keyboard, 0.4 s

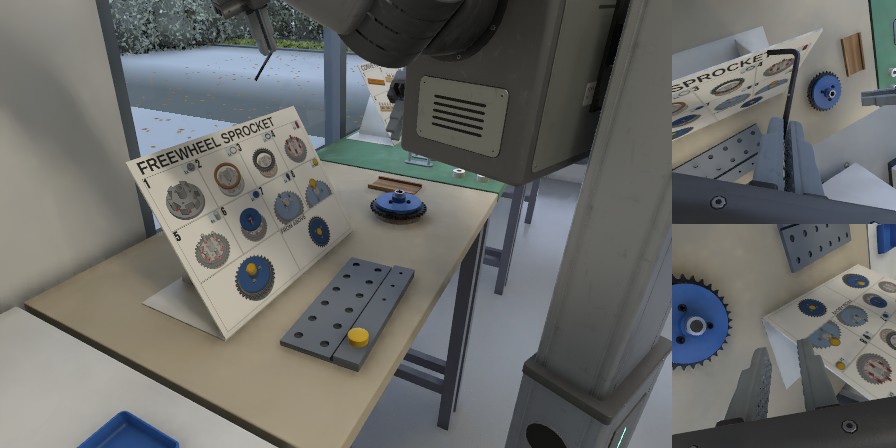R 130 273 993, -37 71 -59, -39 -70 -60, 24. L -118 77 819, 21 91 36, 83 -36 43, 4. Base. Camera 1358, 0 45 89, 100 0 0

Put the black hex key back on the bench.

L> a66 f19 s1 k7 q15 l2 x3
